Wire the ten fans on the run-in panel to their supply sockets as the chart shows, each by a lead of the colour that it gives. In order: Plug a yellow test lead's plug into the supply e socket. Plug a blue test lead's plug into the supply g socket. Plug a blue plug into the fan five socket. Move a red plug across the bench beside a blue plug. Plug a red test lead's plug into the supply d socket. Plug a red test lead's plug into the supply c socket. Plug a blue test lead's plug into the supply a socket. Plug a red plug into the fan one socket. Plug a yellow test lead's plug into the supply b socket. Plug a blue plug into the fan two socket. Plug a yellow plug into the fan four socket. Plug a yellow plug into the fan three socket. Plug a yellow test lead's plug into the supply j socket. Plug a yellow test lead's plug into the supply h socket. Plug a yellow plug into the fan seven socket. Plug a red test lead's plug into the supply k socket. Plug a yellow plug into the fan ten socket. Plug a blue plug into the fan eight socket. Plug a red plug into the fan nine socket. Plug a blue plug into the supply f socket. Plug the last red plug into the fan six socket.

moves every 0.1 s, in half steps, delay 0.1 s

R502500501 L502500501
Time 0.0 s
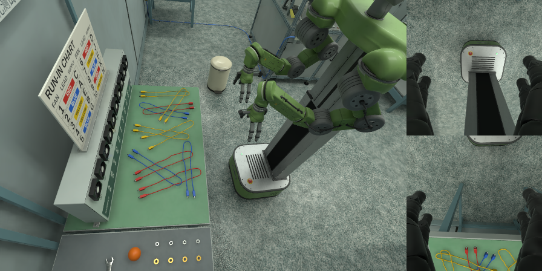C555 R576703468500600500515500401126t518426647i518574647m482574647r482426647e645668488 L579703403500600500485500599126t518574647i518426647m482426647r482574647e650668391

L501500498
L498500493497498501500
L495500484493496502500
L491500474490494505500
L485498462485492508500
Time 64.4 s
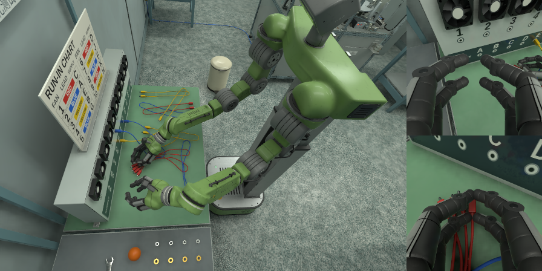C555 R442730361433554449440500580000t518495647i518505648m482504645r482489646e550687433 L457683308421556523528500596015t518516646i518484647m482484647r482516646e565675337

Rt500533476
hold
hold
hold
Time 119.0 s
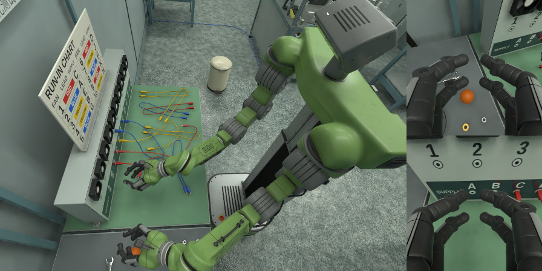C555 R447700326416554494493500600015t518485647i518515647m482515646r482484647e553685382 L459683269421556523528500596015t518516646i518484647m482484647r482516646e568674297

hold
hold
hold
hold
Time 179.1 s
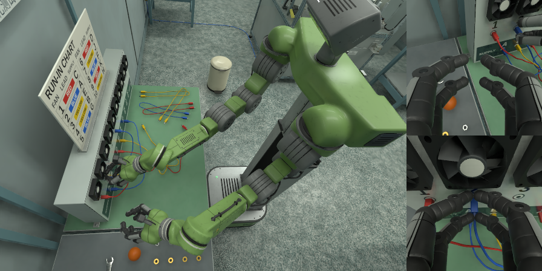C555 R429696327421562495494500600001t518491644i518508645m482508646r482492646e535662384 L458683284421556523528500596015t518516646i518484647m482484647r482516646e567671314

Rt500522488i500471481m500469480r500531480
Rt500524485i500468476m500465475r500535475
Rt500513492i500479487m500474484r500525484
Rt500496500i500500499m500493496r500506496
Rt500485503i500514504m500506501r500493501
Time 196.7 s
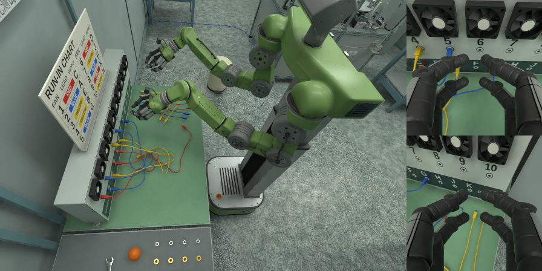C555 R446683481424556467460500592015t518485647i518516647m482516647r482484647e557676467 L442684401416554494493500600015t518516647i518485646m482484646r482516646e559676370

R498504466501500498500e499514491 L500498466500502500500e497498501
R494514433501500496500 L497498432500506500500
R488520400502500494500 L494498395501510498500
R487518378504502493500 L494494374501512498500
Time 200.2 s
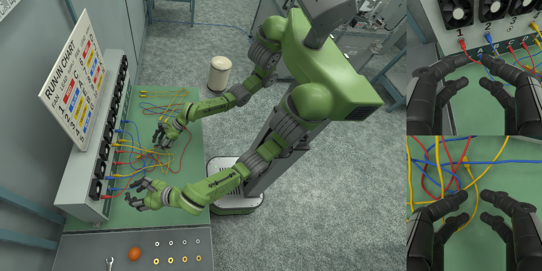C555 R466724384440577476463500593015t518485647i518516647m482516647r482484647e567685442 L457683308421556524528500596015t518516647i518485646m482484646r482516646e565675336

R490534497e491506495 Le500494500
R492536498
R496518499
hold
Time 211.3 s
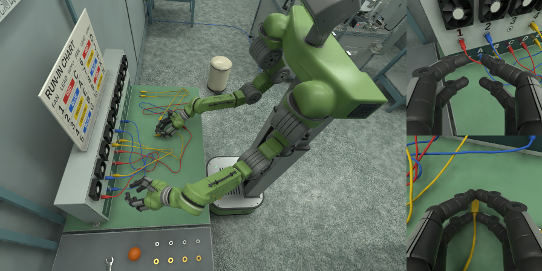C555 R465730406424554464457500590000t518497648i518508648m482509646r482491646e585692454 L457683308421556524528500596015t518516647i518485646m482484646r482516646e565672337

Rt500521488i500471483m500474486r500525486
Rt500532478i500457467m500460471r500539472
Rt500535474i500452460m500456465r500543466
R504482499t500534474
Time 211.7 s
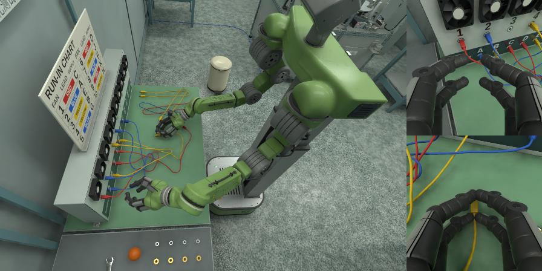C555 R465730406424554464457500590000t518499647i518508647m482508646r482492646e586692454 L457683308421556524528500596015t518516647i518485646m482484646r482516646e565672337

R506454496
R502424473500504500500
R497410444501510498500
R488408419501514498500
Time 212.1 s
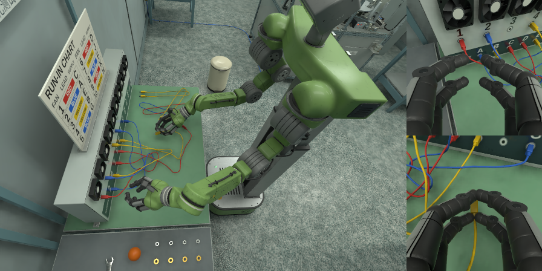C555 R466720402424555466459500591000t518499647i518508647m482507646r482492646e585689454 L457683308421556524528500596015t518516647i518485646m482484646r482516646e565672337

R482412406501516498500
R475418400501516496500
R470424396501516496500
R464434396501516498500
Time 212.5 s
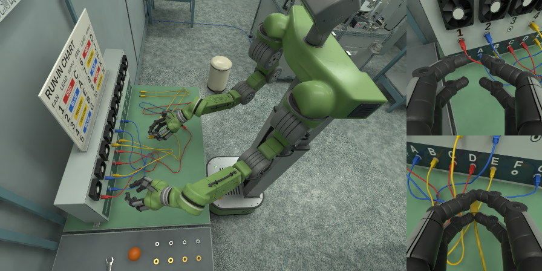C555 R461702382421557476470500595000t518499647i518508647m482507646r482492646e572684445 L457683308421556524528500596015t518516647i518485646m482484646r482516646e565672337

R462448402501514498500
R459466413499512497500
R454484427499510497500
R453500439499508497500
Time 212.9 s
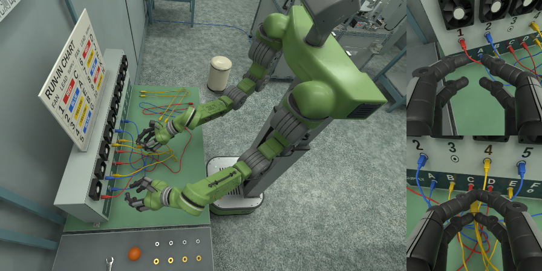C555 R450693360420558485481499598000t518499647i518508647m482507646r482492646e553674423 L457683308421556524528500596015t518516647i518485646m482484646r482516646e565672337

R454508447498506499500
R456512452500504500500
R460512456500504500500
R472508468
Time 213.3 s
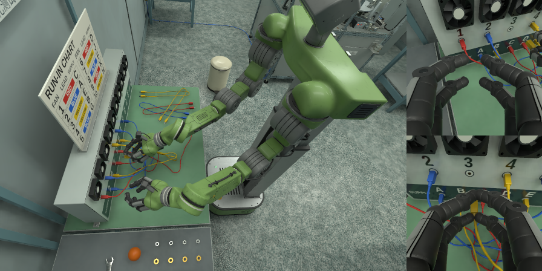C555 R441695349420559489486499599000t518499647i518508647m482507646r482492646e544667412 L457683308421556524528500596015t518516647i518485646m482484646r482516646e565672337

R489506488
hold
R503500505
hold
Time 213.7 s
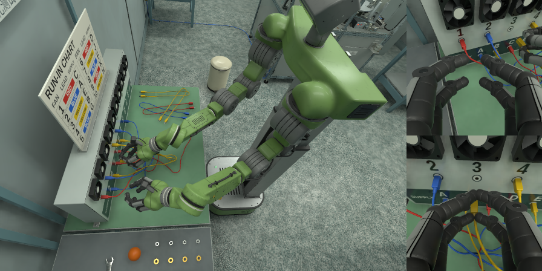C555 R439695347420559489486499599000t518499647i518508647m482507646r482492646e542666410 L457683308421556524528500596015t518516647i518485646m482484646r482516646e566672337

hold
hold
R485500501499504497500
R471500499499508496500
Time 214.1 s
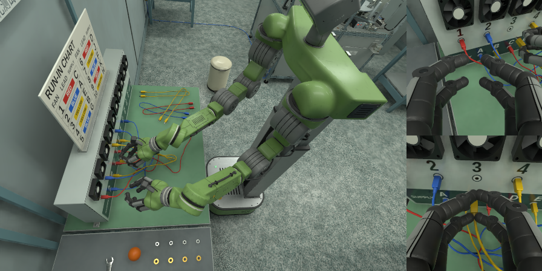C555 R438696347420560490487500599000t518499647i518508647m482507646r482492646e541666409 L457683308421556524528500596015t518516647i518485646m482484646r482516646e565672337

R465498499499510496500
R468500500501510498500
R479498502
R487496502500502500500
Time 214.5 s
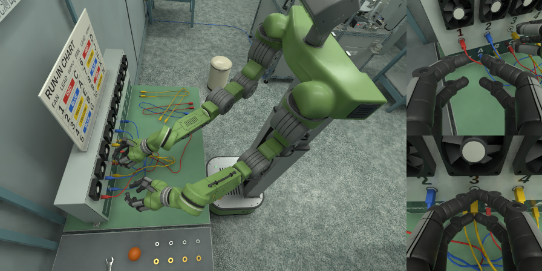C555 R431696346421561495493499600000t518499647i518508647m482507646r482492646e536661405 L456683308421556524528500596015t518516647i518485646m482484646r482516646e565672337

R491496503
R493496502498500499500
R496496501
hold
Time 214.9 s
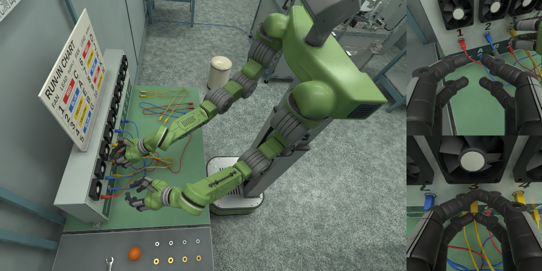C555 R429696346421562495494500600000t518499647i518508647m482507646r482492646e533659404 L457683308421556524528500596015t518516647i518485646m482484646r482516646e566672337

hold
hold
hold
R491496501
R483494501
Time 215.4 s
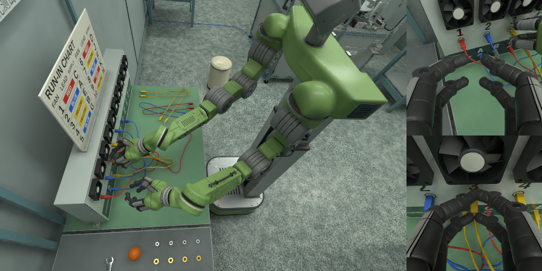C555 R429696346422562495493500600000t518499647i518508647m482507646r482492646e533658404 L457683308421556524528500596015t518516647i518485646m482484646r482516646e565672337

R477494501e482496492 Le498498499
R474496502r500543466e482498492 Le498496499
R479498502e487498496 Le500496500
Re492496498
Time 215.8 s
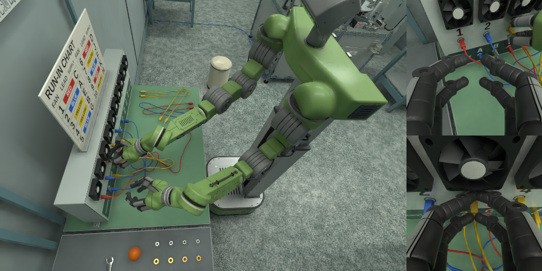C555 R427696346422562495494500600000t518499647i518508647m482507646r482492646e531658403 L457682308421556524528500596015t518516647i518485646m482484646r482516646e565671337

R491496501
R501496503
R505496504
R506496502
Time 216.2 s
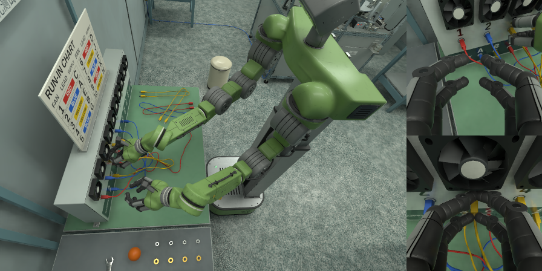C555 R427696346422562495494500600000t518499647i518508647m482507646r482492646e532659403 L456683308421556524528499596015t518516647i518485646m482484646r482516646e565671337

R506496502
hold
hold
hold
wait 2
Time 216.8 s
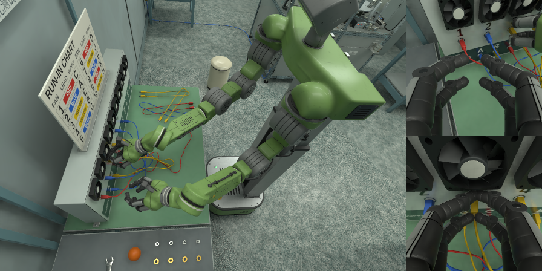C555 R427696346421561495493500600000t518499647i518508647m482508646r482492646e532660404 L456683308421556524528500596015t518516647i518485646m482484646r482516646e566671337

hold
Rt500531477i500455465m500459468r500541469
Rt500516488i500471481m500474483r500526484
Rt500495498i500496496m500497497r500503497
Rt500486500i500508500m500508501r500493501
Rm500509501r500491501
Rm500509501r500491502
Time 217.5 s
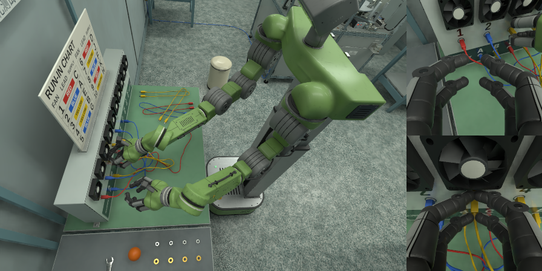C555 R428695346421561495493500600000t518493646i518507645m482509646r482491645e533660404 L457683308421556524528500596015t518516647i518485646m482484646r482516646e566671337

Rm500504501r500496501
Rm500501500
R513492506m500499500r500501500
R534476507
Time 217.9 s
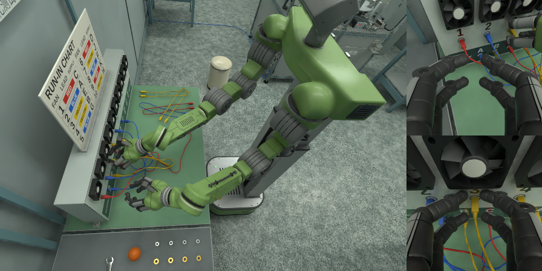C555 R428695346421561495493500600015t518485647i518515647m482517647r482484647e533660404 L457683308421556524528500596015t518516647i518485646m482484646r482516646e566671337

R552456515501500503500
R559434533499500508500
R558440548499500510500
R554472553501502511500
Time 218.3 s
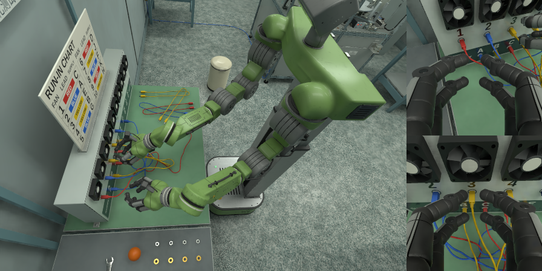C555 R437687349420559494493500600015t518485647i518515647m482516647r482484647e540664408 L457683308421556524528499596015t518516647i518485646m482484646r482516646e566671337

R543498543501502509500
R524506524
hold
hold
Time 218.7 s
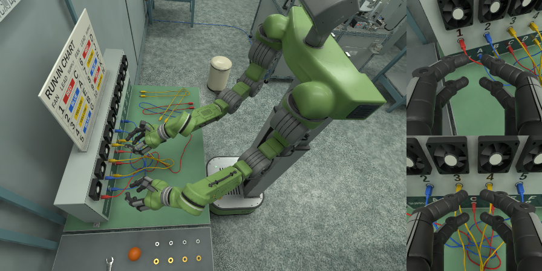C555 R445684358416554494493500600015t518485647i518515647m482516647r482485647e548671416 L457683308421556524528500596015t518516647i518485646m482484646r482516646e566671337

hold
R506510527501490496500
R511520556503480490500
R514530580505468485500
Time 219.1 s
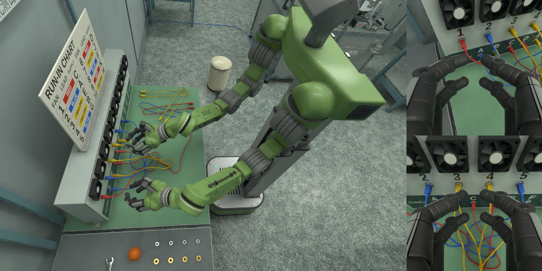C555 R446686360418556491489499599015t518485647i518515647m482516647r482485647e550673421 L456683308421556524528499596015t518516647i518485646m482484646r482516646e566671337

R516536593506462483500
R519542598503458484500
R519542598502456488500
R518542600501454492500
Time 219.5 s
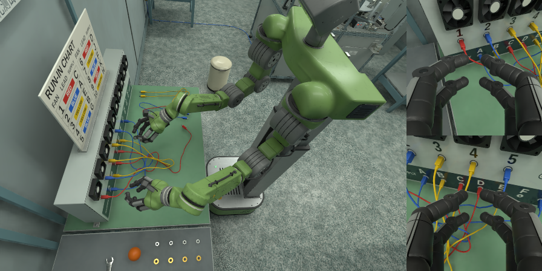C555 R449693376428565475466498594015t518485647i518515647m482516647r482485647e554677434 L457683308421556524528500596015t518516647i518485646m482484646r482516646e566671337

R520542601498452493500
R522544602497452495500
R522542602494454498500
R521542603492454499500
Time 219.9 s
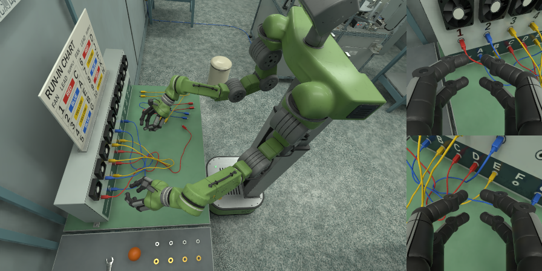C555 R454703399446567450433501574015t518485647i518515647m482516647r482485647e561682449 L457683308421556524528500596015t518516647i518485646m482484646r482516646e566671337

R522544602491454503500
R521544603487454506500
R521544603487456508500
R522544602484458510500
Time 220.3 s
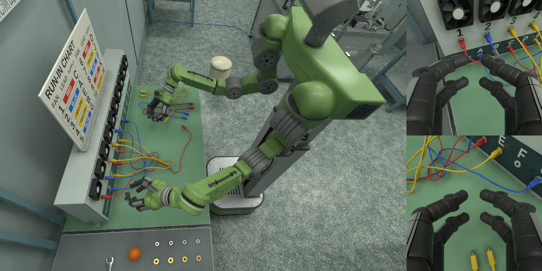C555 R459712419463561430413504549015t518485647i518515647m482516647r482485647e557684456 L457683308421556524528500596015t518516647i518485646m482484646r482516646e566671337

R523548598484462512500
R519548584486472510500
R514542561492484506500
R509524532497492503500
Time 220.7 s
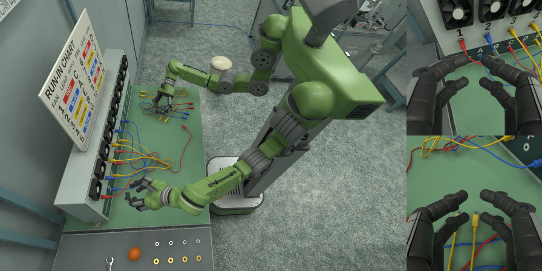C555 R463721436476551418404501528015t518485647i518515647m482516647r482485647e551685463 L457683308421556524528500596015t518516647i518485646m482484646r482516646e566671337

hold
hold
hold
hold
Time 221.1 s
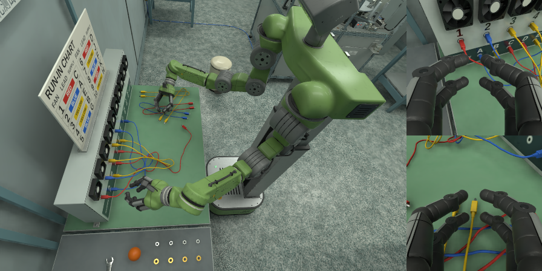C555 R464724440478550416403500525015t518485647i518515647m482516647r482485647e549685466 L457683308421556524528500596015t518516647i518485646m482484646r482516646e566671337

hold
R503504497505508497500
R505508491508516496500
R505514485508518496500
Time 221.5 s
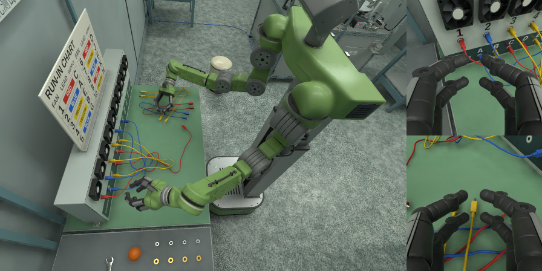C555 R464725440476552418404500528015t518485647i518515647m482516647r482485647e552686464 L456683308421556524528500596015t518516647i518485646m482484646r482516646e566671337

R503518484507516498500
R500526485504510499500
R497528489502504501500
R498518493
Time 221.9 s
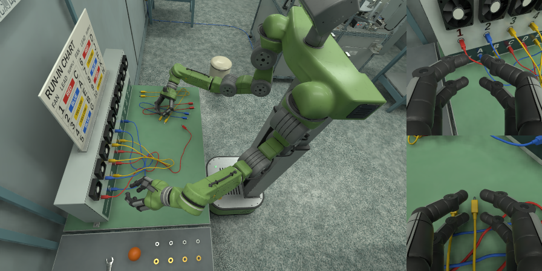C555 R464728437469556423407500537015t518485647i518515647m482516647r482485647e556688462 L457683308421556524528500596015t518516647i518485646m482484646r482516646e566671337

hold
hold
Rt500503500i500496500m500498500r500503500
Rt500505500i500494500m500495500r500505500
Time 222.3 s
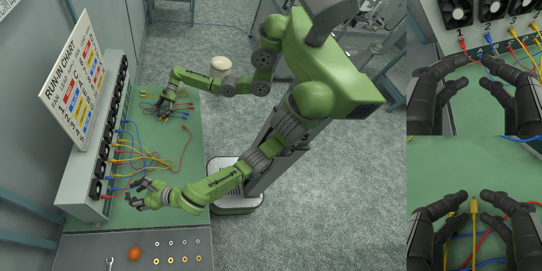C555 R463730436469556423407500537014t518485646i518515647m482515646r482485647e556689461 L457683308421556524528500596015t518516647i518485646m482484646r482516646e565671337

hold
Rt500505500i500494500m500495500r500505500
Rt500505500i500494500m500495500r500506500
Rt500505500i500494500m500495500
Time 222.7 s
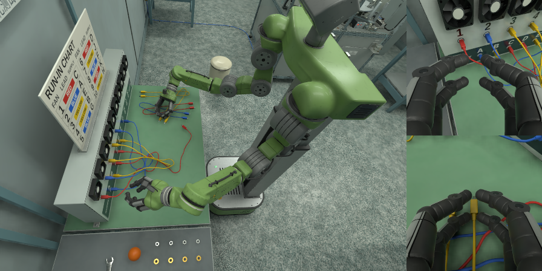C555 R463730436469556423407500537000t518492647i518508647m482510647r482488647e556689461 L457683308421556524528500596015t518516647i518485646m482484646r482516646e566671337

Rt500504500m500495500r500506499
Rt500504498i500493496m500493497r500508496
Rt500506496i500488493m500489494r500513494
Rt500504498i500492497m500493497r500509497
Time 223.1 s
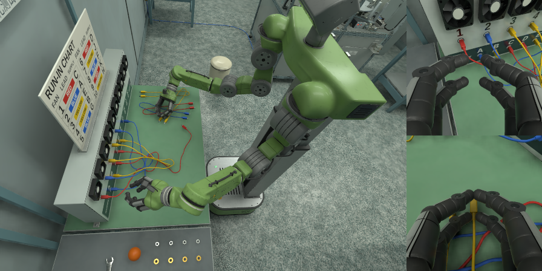C555 R463730436469556423407500537000t518493646i518505647m482508647r482490647e556689461 L457683308421556524528500596015t518516647i518485646m482484646r482516646e565671337

Rt500516492i500477487m500477488r500525488
Rt500527484i500462473m500462474r500540474
Rt500533476i500455461m500454462r500547462
R502500501t500532477m500455463r500546463
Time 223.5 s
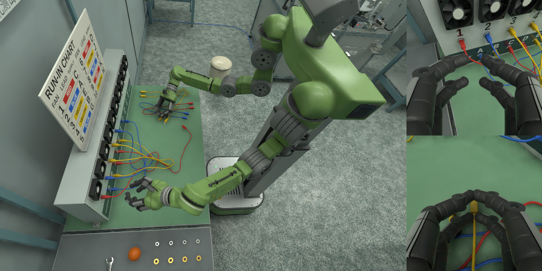C555 R463730436469556423407500537000t518495646i518504646m482508646r482492646e556689461 L457683308421556524528500596015t518516647i518485646m482484646r482516646e566671337

R501478504501504498500
R497454510501510496500i500455462
R479454514504526493500
R463474517504542487500
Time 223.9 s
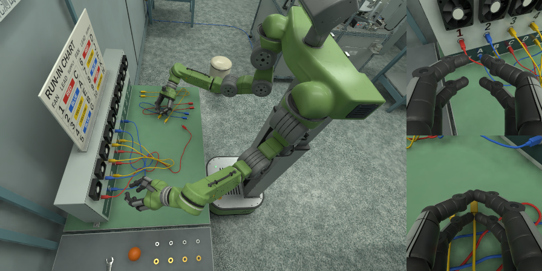C555 R461724438464558427411502546000t518496645i518504646m482508646r482492646e558687461 L456683308421556524528500596015t518516647i518485646m482484646r482516646e566671337

R452486518502552486500
R448492519499558489500
R448494519498560493500
R451494522495560496500
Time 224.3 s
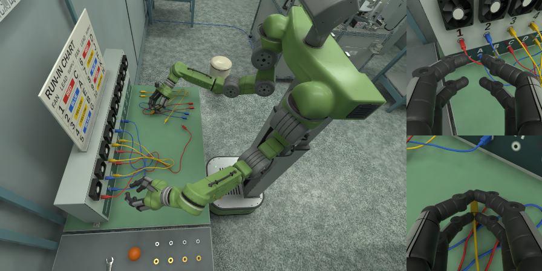C555 R449722442444562445436509576000t518496645i518504646m482508646r482492646e560687458 L457683308421556524528500596015t518516647i518485646m482484646r482516646e566671337

R453492523489558501500
R453492523486558506500
R455494523482556509500
R458496520482552511500
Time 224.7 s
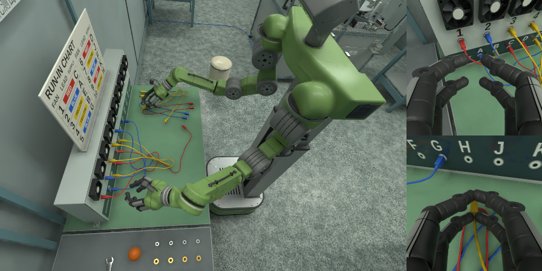C555 R438721447424556467471518594000t518496645i518504646m482508646r482492646e562688456 L457683308421556524528500596015t518516647i518485646m482484646r482516646e566671337

R467498517484544512500
R477496514486532510500
R487496506491518508500
hold
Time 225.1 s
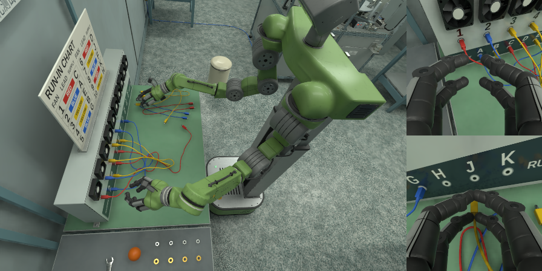C555 R432720450415549480493526596000t518496645i518504646m482508646r482492646e563689455 L457683308421556524528500596015t518516647i518485646m482484646r482516646e566671337

R501500503
hold
hold
hold
R488498498501500498500
